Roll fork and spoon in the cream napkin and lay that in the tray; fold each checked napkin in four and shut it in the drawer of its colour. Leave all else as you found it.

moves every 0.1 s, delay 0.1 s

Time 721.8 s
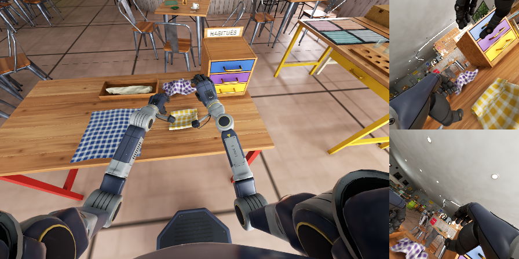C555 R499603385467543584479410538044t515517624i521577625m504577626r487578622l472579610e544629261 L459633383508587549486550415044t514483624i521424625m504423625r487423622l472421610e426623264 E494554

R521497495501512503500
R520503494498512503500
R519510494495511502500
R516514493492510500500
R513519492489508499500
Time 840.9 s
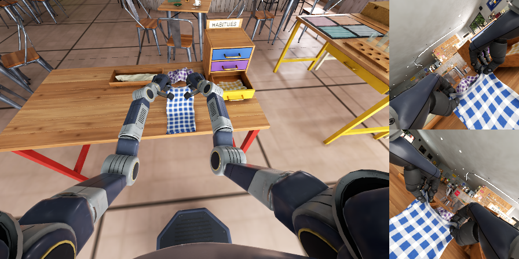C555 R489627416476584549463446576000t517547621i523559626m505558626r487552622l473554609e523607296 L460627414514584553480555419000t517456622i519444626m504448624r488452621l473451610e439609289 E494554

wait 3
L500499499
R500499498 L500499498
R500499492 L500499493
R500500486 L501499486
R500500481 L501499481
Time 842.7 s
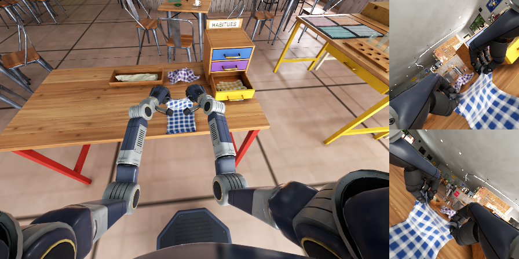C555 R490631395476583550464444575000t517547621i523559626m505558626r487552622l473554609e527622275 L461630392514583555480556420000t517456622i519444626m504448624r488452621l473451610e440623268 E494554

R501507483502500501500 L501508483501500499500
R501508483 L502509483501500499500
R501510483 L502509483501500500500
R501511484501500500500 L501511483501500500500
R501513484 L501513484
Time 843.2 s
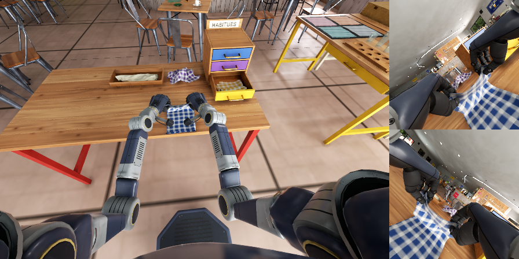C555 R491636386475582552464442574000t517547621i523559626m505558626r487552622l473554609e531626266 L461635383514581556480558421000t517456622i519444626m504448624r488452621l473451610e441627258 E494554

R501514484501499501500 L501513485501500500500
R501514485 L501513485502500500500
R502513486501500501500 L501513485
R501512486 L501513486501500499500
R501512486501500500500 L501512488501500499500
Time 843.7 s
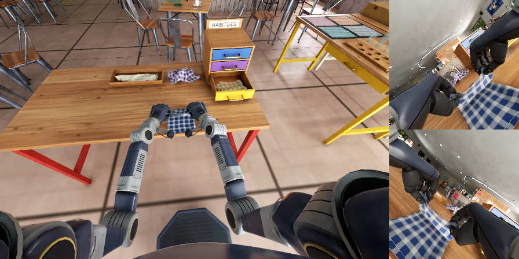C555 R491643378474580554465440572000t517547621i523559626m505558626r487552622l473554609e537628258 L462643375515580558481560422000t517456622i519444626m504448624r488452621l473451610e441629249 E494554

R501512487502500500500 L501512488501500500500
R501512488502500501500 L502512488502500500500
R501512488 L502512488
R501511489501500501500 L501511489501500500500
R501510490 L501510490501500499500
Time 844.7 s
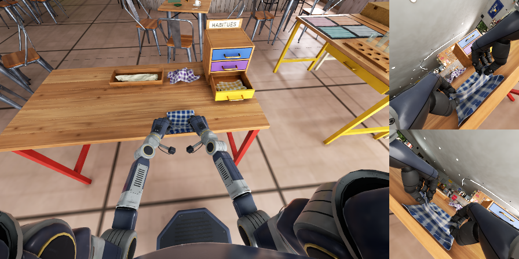C555 R492654369473578557466437570000t517547621i523559626m505558626r487552622l473554609e545630250 L463654366515578561481563425000t517456622i519444626m504448624r488452621l473451610e442630238 E494554

R499502498 L500503498
R500501498
hold
R500499499
hold
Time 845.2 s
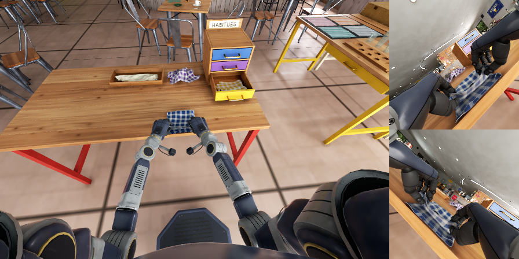C555 R492655368473578556466437570000t517547621i523559626m505558626r487552622l473554609e545630250 L463655366515578561481563425000t517456622i519444626m504448624r488452621l473451610e442630238 E494554

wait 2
Rt502517492i497483493m500491496 Lt502479490i501519493m500506498r500499500l500499500
Rt500506498i497490496m500495498r500503500l499503500 Lt500490496i502511496m500501499r499495501l499495500
Rt499493503i498497499m499499499r500506500l500506500 Lt499503501i502501499m500496501r500492500l499493500
Rt499489504i499499500m499500500r500506500l500506500 Lt498508502i501498499m500494501r500492500l499491500
Rt500488504l500505500 Lt497509502i500498499m500494501r500493500
Rt500492502i500501500r500502500 Lt498508501m500497500l501495500
Rt500497500 Lt499502501
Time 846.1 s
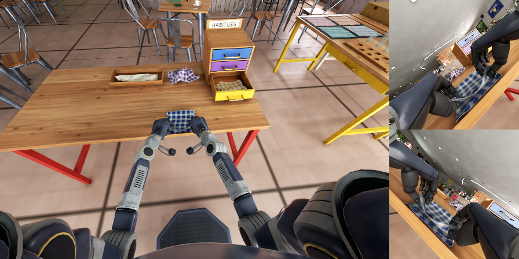C555 R492655368473578557466437570007t515536625i521558626m504558625r487558622l473560609e545630250 L463655366515578561481563425007t515464624i521442625m504442625r488443621l472441609e442630238 E494554

hold
R500499498t500497500i500504500m500504500r500504500l500504500 L500499498t500503500i500496500m500496500r500496500l500496500
Rt500497500i500504500
hold
hold
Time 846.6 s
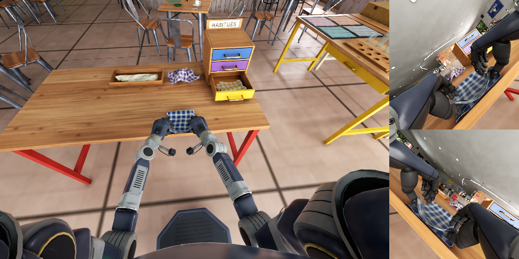C555 R492655368473578557466437570015t515532625i521562625m504562626r487563622l473565609e545630250 L463655365515578561481563425016t514469624i521438625m504438625r487438622l472435609e442630238 E494554

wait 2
R500500498t500496500i500504500m500504500r500504500l500504500 L501500498t501504500i500496500m500496500r500496500l500496500
hold
R500499496t500496500i500504500m500504500r500504500 L501499496i500496500r500496500l500496500
R501499494 L501499494
R501499490t500498500i500502500m500502500l500501500 L501500491t500501500m500499500r500498500l500498500
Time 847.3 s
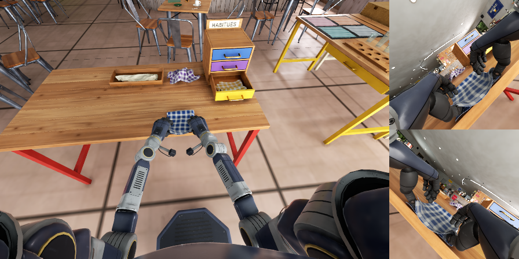C555 R492655367473578556466437570024t515528625i521566625m504566626r487567622l473569609e546630249 L463655364515578561481563425024t515473624i521434625m504434625r487433622l472431609e443630236 E494554

R501499487i500501500r500501500 L501500488i500499500r500499500
R501499485i500501500l500501500 L501499485t500502500i500499500m500499500r500499500
R502499484t500499500l500501500 L501500484t500501500
R501499485t500499500i500501500r500501500l500501500 L501500485t500501500i500499500m500499500r500499500l500499500
R501500487 L501500487t500501500
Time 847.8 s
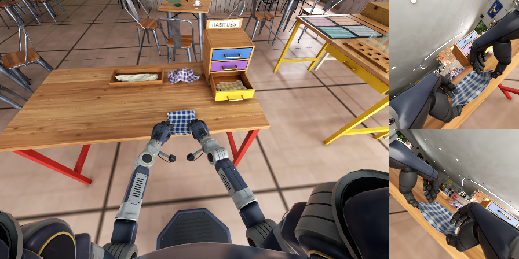C555 R493655360473578557466437570027t515526625i521568625m503568626r487568622l473570609e551630243 L464655357515578561481563425026t515474624i521432625m504432625r487432622l472430609e445630229 E494554

R500498488t500498500i500502500m501502500r500502500l500502500 L501498489t500502500i500498500m500498500r500498500l500498500
R501493490i500501500 L501493491r500499500
R501488492t500498500i500502500m500502500r500502500l500502500 L501487492t500502500i500498500m500498500r500498500l500498500
R500482492 L501482492
R500478493t500498500i500502500m500502500r500502500l500502500 L501478492t500502500i500498500m500498500r500498500l500498500
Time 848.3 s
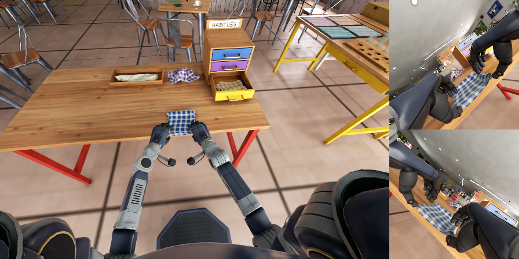C555 R493650355473578557466437570031t515524624i521570625m504570626r487571622l473572609e555629240 L464650352515578561481563425031t515476624i521430625m504430625r487429622l472427609e446629225 E494554

R500477493 L501476493
R500479494t500498500i500502500m500502500r500502500l500502500 L501478495t500502500i500498500m500498500r500498500l500498500
R501482495 L500482496
R501488497 L500488497
R500495498 L500495498
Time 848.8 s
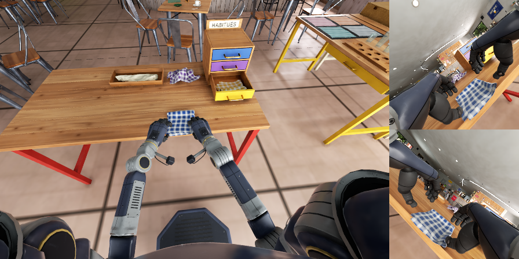C555 R494641353473578557466437570035t514522624i521572625m504572626r487573622l473575609e556629239 L464640350515578561481563425035t515478624i521428625m504428625r487427622l472425609e447628223 E494554

hold
hold
hold
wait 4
B504499500
B514495500
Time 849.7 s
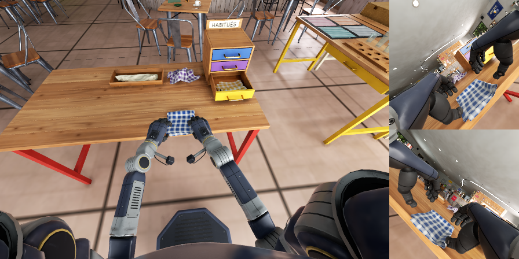C555 R494640353473578557466437570035t514522624i521572625m504572626r487573622l473575609e556629240 L464640350515577561481563425036t515478624i521428625m504428625r487427622l472425609e447629224 E494554

B528491500
L501502504 B541488500
B548487500
B547487500
B541488500
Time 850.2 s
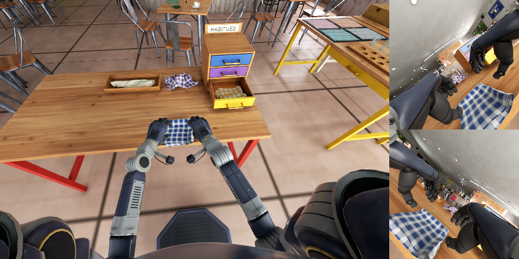C555 R494641352473578556466437570035t515522624i521572625m504572626r487573622l473575609e555629238 L464640350515578561481563424036t515478624i521428625m504428625r487427622l472425609e447628222 E494554

B531491500
B516495500
hold
hold
hold
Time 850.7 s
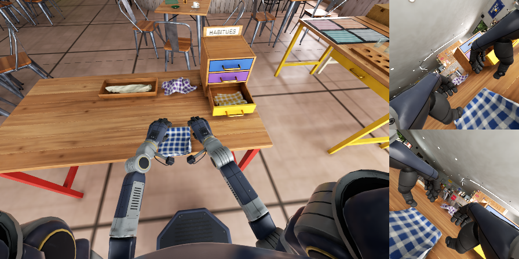C555 R494640352473578557466437570035t515522624i521572625m504572626r487573622l473575609e556629239 L464640349515577561481563425036t515478624i521428625m504428625r487427622l472425609e447628223 E494554

hold
hold
hold
hold
hold
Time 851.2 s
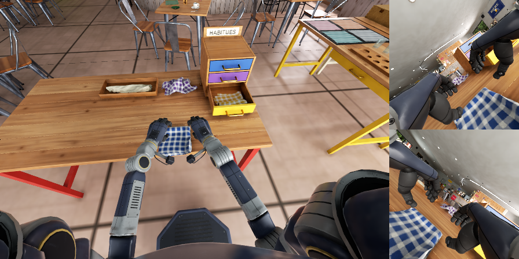C555 R494640352473578556466437570035t515522624i521572625m504572626r487573622l473575609e556629239 L464640350515578561481563425036t515478624i521428625m504428625r487427622l472425609e447628223 E494554

hold
R501499500
R504494504501501500500
R508488508502503501500
R512483511503504502500
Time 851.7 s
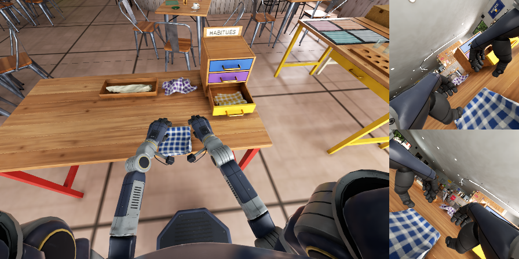C555 R495638354473577558468436570035t515522624i521572625m504572626r487573622l473575609e555629239 L464640350515578561481563425036t515478624i521428625m504428625r487427622l472425609e447628223 E494554

R515480513504505502500
R516479514505505502500
R516479515505505502500
R517478517505505501500
R517478518505505501500
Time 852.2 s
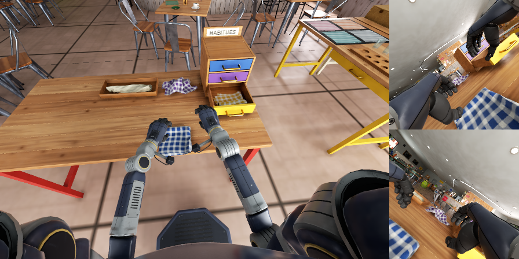C555 R504627363476571566476430567035t514522624i521572625m504572626r487573622l473575609e551630243 L464640350515578561481563425036t515478624i521428625m504428625r487427622l472425609e447628223 E494554

R517480519504505502500
R518482519504505502500
R518484520504504501500
R520486522504504500500
R521486524504504501500
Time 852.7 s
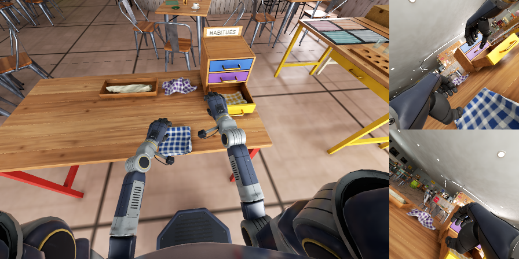C555 R514617375481565573483424563035t515522624i521572625m504572626r487573622l473575609e545630250 L464640350515578561481563425036t515478624i521428625m504428625r487427622l472425609e447628223 E494554

R523485525504504501500
R525485527504504501500
R526486529504504500500
R525487530504504500500
R525487531504504501500
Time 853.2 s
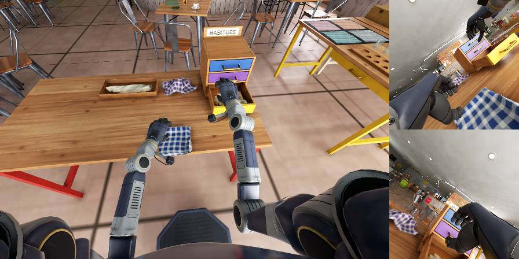C555 R527610391485560579488420559035t515522624i521572625m504572626r487573622l473575609e541628264 L464640350515578561481563425036t515478624i521428625m504428625r487427622l472425609e447628223 E494554

R524487531504504501500
R523489530503503501500
R522490529503503500500
R520490528503503500500
R516491526503502500500
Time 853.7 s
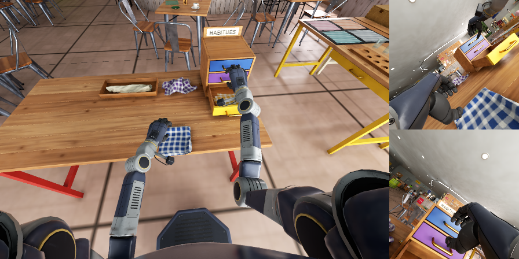C555 R539604408489555583493417555035t515522624i521572625m504572626r487573622l473575609e544623279 L464640350515578561481563425036t515478624i521428625m504428625r487427622l472425609e447628223 E494554

R513493524502502500500
R509495521
R504497518501501501500
R500500516e507491514
R498502514501500500500e508492513
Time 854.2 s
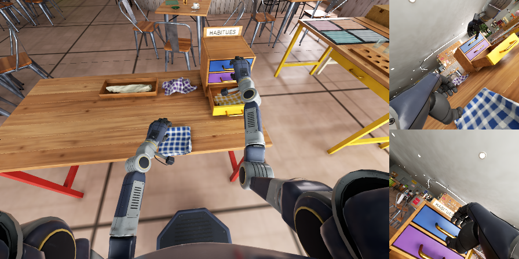C555 R543602420491553584495415553035t515522624i521572625m504572626r487573622l473575609e548618289 L464640350515578561481563425036t515478624i521428625m504428625r487427622l472425609e447628223 E494554

R498504513e514492511
R498507513
R499508511
R500508509
R499506507
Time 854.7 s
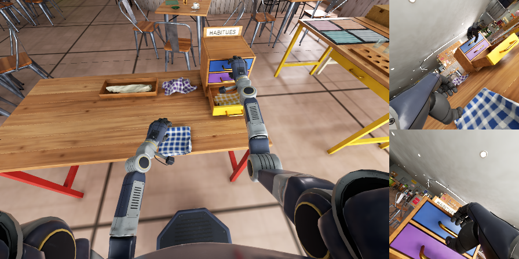C555 R543607428491553584495415553035t515522624i521572625m504572626r487573622l473575609e552614295 L464640350515578561481563425036t515478624i521428625m504428625r487427622l472425609e447628223 E494554

R497506505
R498503503
R499501501
R500499499
hold
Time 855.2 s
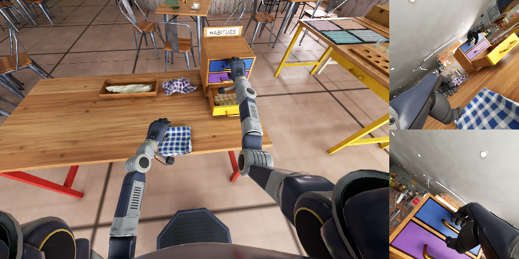C555 R542609430491553584494415552035t515522624i521572625m504572626r487573622l473575609e547612296 L464640350515578561481563425036t515478624i521428625m504428625r487427622l472425609e447628223 E494554

hold
hold
hold
R500498498
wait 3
Rt500505500i500495500m500494500r500494500l500495500
hold
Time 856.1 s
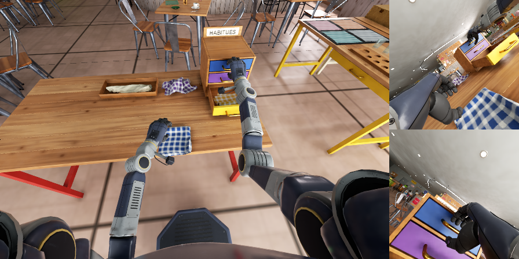C555 R542609430491553584494415553035t515522624i521572625m504572626r487573622l473575609e547613296 L464640350515578561481563425036t515478624i521428625m504428625r487427622l472425609e447628223 E494554

Ri500495500
Rt501507499i500497499m500498499l500498500
Rt500503500i500497500m500496500r500496500l500497500
Rt500504500i500495500m500495500r500494500l500495500
Rt500503500i500497500m500495500
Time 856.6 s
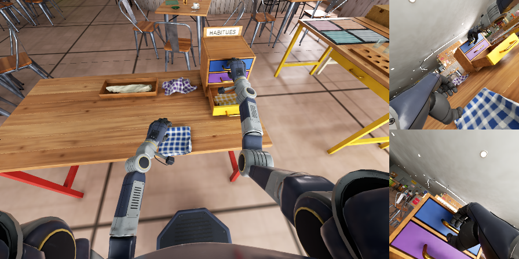C555 R542609430491553584494415553020t515530624i521566625m504564625r487565622l473568609e547613296 L464640350515578561481563425036t515478624i521428625m504428625r487427622l472425609e447628223 E494554

Rt500502500i500497500m500499500l500496500
Rt501511497i500494499m500497499
Rt500502500i500498500m500499500
Rt500506498i500497499m500497499
Rt501512496i499495498m500496499r500495500l500495500
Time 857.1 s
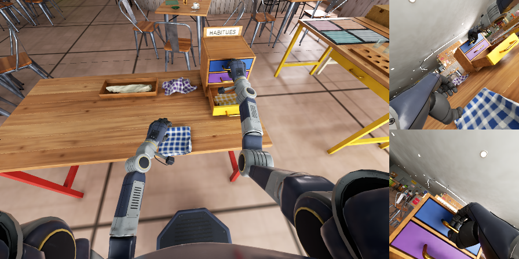C555 R542609430491553584494415553009t515536623i521559625m504560625r487561622l473563609e547613296 L464640350515578561481563425036t515478624i521428625m504428625r487427622l472425609e447628223 E494554

Rt502520492i499490496m500493497r500494500l500494500
Rt503527487i499487495m501492497
Rt503526487i500488495r501494498
Ri500488495m500494497r501493497l500499500
Rl500498499
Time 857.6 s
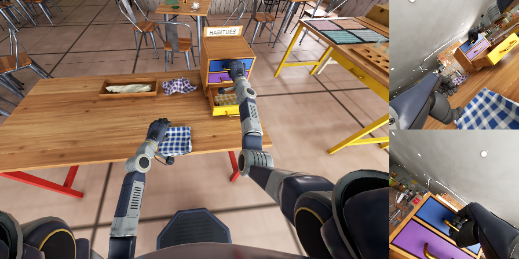C555 R542610429491553584494415553000t516542621i521555623m505555624r487557622l473558609e547613296 L464640349515578561481563425036t515478624i521428625m504428625r487427622l472425609e447628222 E494554

Rt503525488i499488495m500494498
hold
Rt503526487
Rt504527487i499488495m500495498
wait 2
Ri498488495
Rt503527486
R500495494
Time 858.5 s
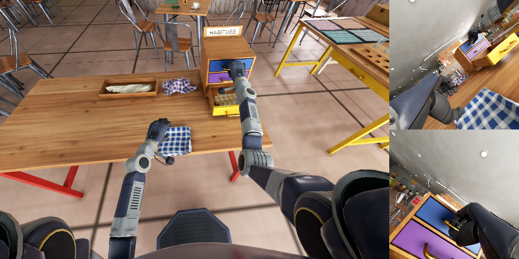C555 R542609429491553584494415553000t516542622i521553623m504553624r487556622l473557609e547613296 L464640349515578561481563425036t515478624i521428625m504428625r487427622l472425609e447628222 E494554

R501495488
R501495483
R502495480500501500500e522509486
R502495478
R501495477e510510483
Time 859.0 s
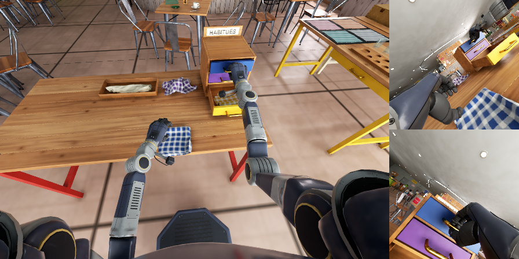C555 R543610422491553584494415553000t515542622i521553623m504553624r487556622l473557609e555617288 L464640349515578561481563425036t515478624i521428625m504428625r487427622l472425609e447628222 E494554

R501495475e494512482
R501495474e486512481
R502495472e486511480
R502495472e489510480
R502495471e491509479
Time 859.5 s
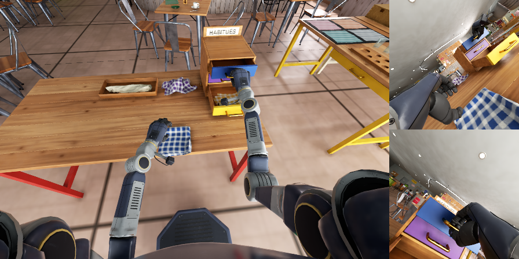C555 R544609409491553584494415553000t515542622i521553623m504552624r487556622l473557609e551624277 L464640349515578561481563425036t515478624i521428625m504428625r487427622l472425609e447628222 E494554

R502495471e493508479
R502495471
R502495472l501500500
R501495473
R501495473
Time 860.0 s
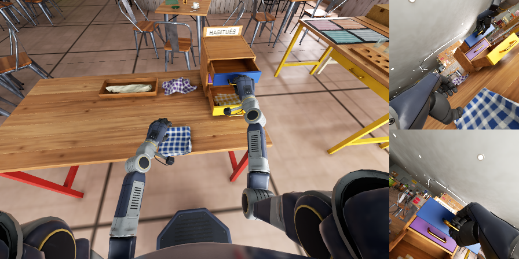C555 R546609395491553584494415553000t515542622i521553623m504552624r487556622l473557609e548628265 L464640349515578561481563425036t515478624i521428625m504428625r487427622l472425609e447628222 E494554

R501495474
R501495476
R501495478
R501495480
R500495483
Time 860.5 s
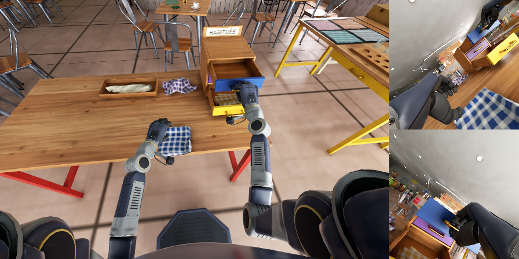C555 R547610385491553584494415553000t515542622i521553623m504552624r487556622l473557609e548630255 L464640349515578561481563425036t515478624i521428625m504428625r487427622l472425609e447628222 E494554

R500495485t504527486
R500495489l499500500
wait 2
R499495497l500499500
hold
R499495496t505527485m501497498
R499495494
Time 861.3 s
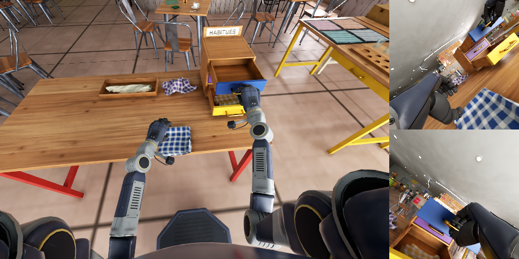C555 R547609381491553584494416553000t515542622i521553623m504552624r487555622l473557609e548630251 L464640349515578561481563425036t515478624i521428625m504428625r487427622l472425609e447628222 E494554

R499495493
R499495492
R499495491
R499495492
R499495494l501499500
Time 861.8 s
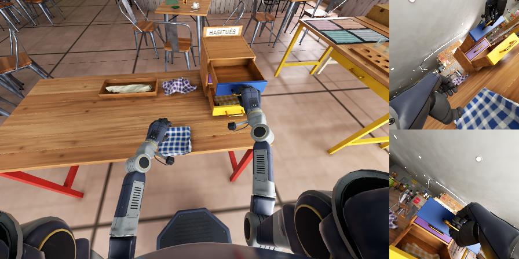C555 R548610379491553584494415553000t515542622i521553623m505552624r487555622l473557609e548630249 L464640349515578561481563425036t515478624i521428625m504428625r487427622l472425609e447628222 E494554

hold
hold
hold
R499495495m500497499l500499500
R499495493
R499495492
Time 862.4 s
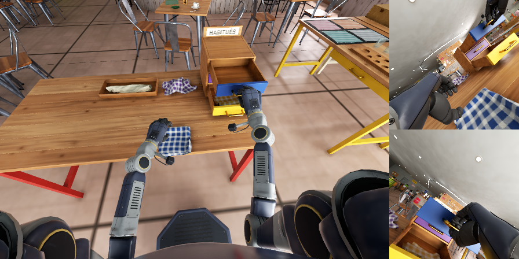C555 R548610377492553584494415553000t515542622i521553623m505552624r487555622l473557609e548630248 L464640349515578561481563425036t515478624i521428625m504428625r487427622l472425609e447628222 E494554

R499495492
R499495492l500498499
R499495493
hold
Rl501499500
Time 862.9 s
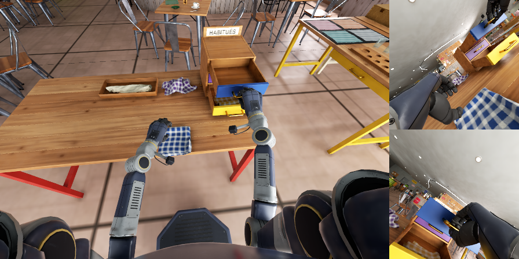C555 R548610375491553584494416553000t515542622i521553623m505552624r487556622l473557609e547630246 L464640349515578561481563425036t515478624i521428625m504428625r487427622l472425609e447628222 E494554

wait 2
Rt502514494i500494498m500498499r500497499l500499500 L499500496t500501500
Rt500499500i500499500m500499500r500499500l499500500 L498502493i500499500m500499500r500499500l500499500
Rt500499500i500501500m500502500r500502500l500502500 L498502491501500500500
Rm500501500r500501500l500501500 L498503490t500502500i500499500m500499500r500499500l500499500
Rt501503499i500502500m500501500r500502500l500502500 L498504490501500499500
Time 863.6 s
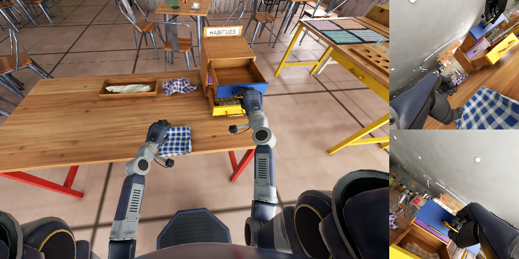C555 R548608375491553584494415553004t515536624i521554624m504555625r487557622l473558609e548630246 L464641347515577562481563425037t515479624i521427625m504427625r487426622l472424609e448628219 E494554

R500499497t501502499i500502500m500502500r500503500l500503500 L498504490501500499500i500499500m500499500r500499500l500499500
R500496493t501492499i500514500m500514500r501509499l499510500 L498505490501500500500
R501491486t500486500i500518501m500515500r500513500l500510500 L498505489501500500500t500501500i500499500m500498500r500499500l500498500
R501489480t500485499i500514501m500515500r500513500l500510500 L497505488501500500500
R501490477t500494501i500502501m500504500r500505500 L498505488502500500500i500499500r500499500
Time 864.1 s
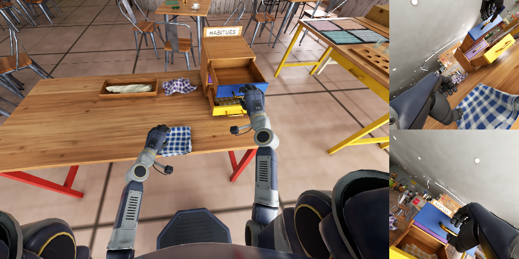C555 R548605371491553585495415552032t515523624i521571625m504570625r487570622l473569609e547630243 L463644342516576563482565426041t514481624i521426625m503425625r487425622l472423610e449626214 E494554

R499496477499499500500t500497501i500502501m500504501r500504500l500507500 L498506488
R495502478499499500500t500499501i500503500m500503500r500504500l500506500 L497507487501500499500t501501500i500499500r500499500l500499500
R488507478498498500500i500504500r500504500 L497506487
R481510478496497499500t500498500i500503500m500503500r500503500l500503500 L497506486501500500500t500502500i500499500m501499500r500499500
R475513477495496499500t500498500i500502500 L497505487502500500500
